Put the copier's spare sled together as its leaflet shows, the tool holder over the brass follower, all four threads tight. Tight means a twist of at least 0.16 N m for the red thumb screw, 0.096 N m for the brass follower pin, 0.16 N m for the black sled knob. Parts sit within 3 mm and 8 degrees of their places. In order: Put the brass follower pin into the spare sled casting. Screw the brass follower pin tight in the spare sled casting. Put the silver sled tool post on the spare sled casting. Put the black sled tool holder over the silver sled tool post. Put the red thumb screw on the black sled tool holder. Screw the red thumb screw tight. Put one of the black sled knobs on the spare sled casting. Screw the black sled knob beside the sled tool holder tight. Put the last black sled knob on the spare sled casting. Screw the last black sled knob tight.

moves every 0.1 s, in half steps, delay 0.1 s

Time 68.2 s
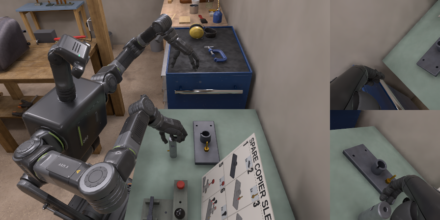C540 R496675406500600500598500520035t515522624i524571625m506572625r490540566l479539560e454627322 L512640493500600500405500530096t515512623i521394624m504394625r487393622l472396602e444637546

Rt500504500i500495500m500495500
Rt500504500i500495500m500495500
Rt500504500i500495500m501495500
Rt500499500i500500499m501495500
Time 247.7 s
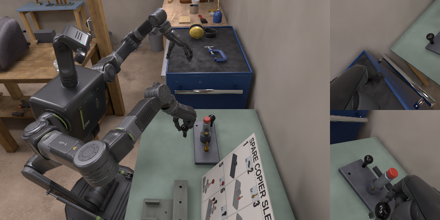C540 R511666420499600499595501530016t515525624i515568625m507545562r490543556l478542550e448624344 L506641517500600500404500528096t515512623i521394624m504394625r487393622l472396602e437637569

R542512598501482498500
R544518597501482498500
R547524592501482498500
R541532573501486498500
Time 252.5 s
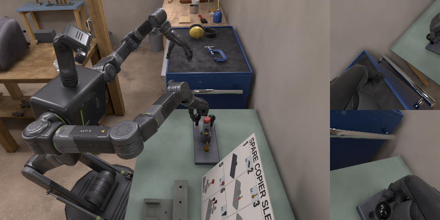C540 R525682448500600500589500545014t512526625i519566625m507545569r490542561l478541555e460634369 L506641518500600500404500528096t515512623i521394624m504394625r487393622l472396602e437637569

Rt502499500i497502500
Rt500496500i498505500
Rt498495499i499505500
Rt494497500i504503500
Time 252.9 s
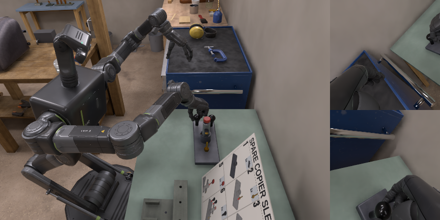C540 R525682447500600500589500545019t516523625i515570625m507545569r490542562l478541555e460634369 L506640517500600500404500528096t515512623i521394624m504394625r487393622l472396602e437637569

Rt488501500i511499500
Rt483506500i516494500
Rt485509500i515492500
Rt493510499i506491499
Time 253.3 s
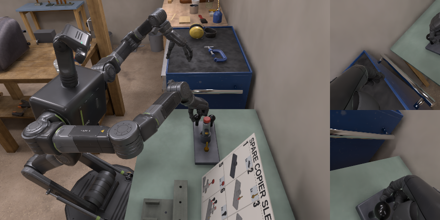C540 R525681447500600500589500545017t501524625i529568625m507545569r490542562l478541555e460634369 L506641517500600500404500528096t515512623i521394624m504394625r487393622l472396602e437637569

Rt505513500i497487498
Rt513517498i491483495
Rt516512500i491486496
Rt516511499i492487495
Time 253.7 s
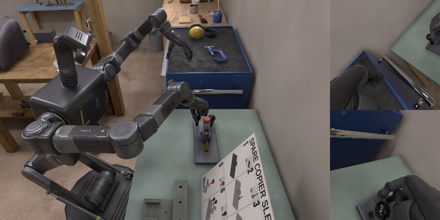C540 R525682447500600500589500545005t498532624i531561625m507545569r490542562l478541555e460634369 L506640517500600500404500528096t515512623i521394624m504394625r487393622l472396602e437637569

Ri492487495
Rt515513497i492486494
Rt515514496i492486494
Rt515515495i492485493
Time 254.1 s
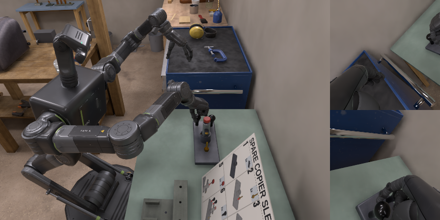C540 R525682447500600500589500545011t503529625i527564626m507545569r490542562l478541555e460634369 L506641517500600500404500528096t515512623i521394624m504394625r487393622l472396602e437637569

Rt514517495i493484494
Rt513518494i494483494
Rt511519494
Rt504499500i497501500
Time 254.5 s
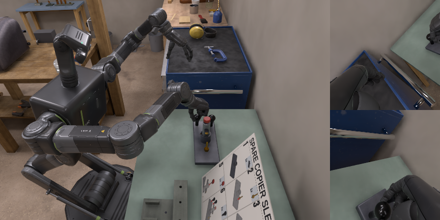C540 R525682447500600500589500545015t512526625i517567625m507545569r490542562l478541555e460634369 L506641517500600500404500528096t515512623i521394624m504394625r487393622l472396602e437637569

Rt502497500i499503500
Rt500495500i499505500
Rt498496499i502503499
Rt491499500i508501500
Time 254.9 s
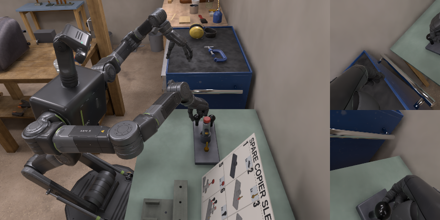C540 R525681447500600500589500545021t515522625i515571625m507545569r490542562l478541555e460634369 L506640517500600500404500528096t515512623i521394624m504394625r487393622l472396602e437637569

Rt485504500i514496500
Rt484508500i516492500
Rt489510500i510491500
Rt500512500i501489499
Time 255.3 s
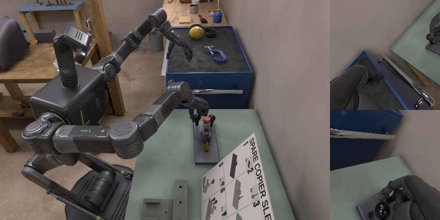C540 R525681447500600500589500545015t498526625i531566625m507545569r490542562l478541555e460634369 L506641517500600500404500528096t515512623i521394624m504394625r487393622l472396602e437637569

Rt510516499i493485496
Rt514517498i490483494
Rt516511499i492487495
Ri492487495
